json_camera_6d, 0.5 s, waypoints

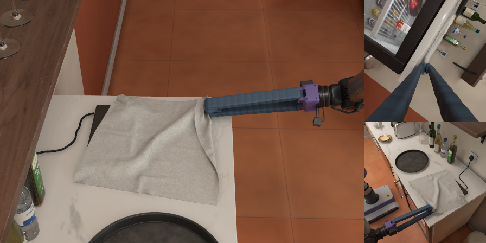R 93 -42 1772, -99 9 14, -17 -39 -91, 1. Camera 2085, -1 -75 -66
{"arm": {"position": [0.093, -0.042, 1.772], "rotation": [0.028, 0.916, -0.400, -0.170, -0.390, -0.905], "gripper": 0.001}}

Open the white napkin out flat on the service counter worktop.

{"arm": {"position": [0.091, -0.047, 1.761], "rotation": [0.028, 0.916, -0.400, -0.170, -0.390, -0.905], "gripper": 0.042}}
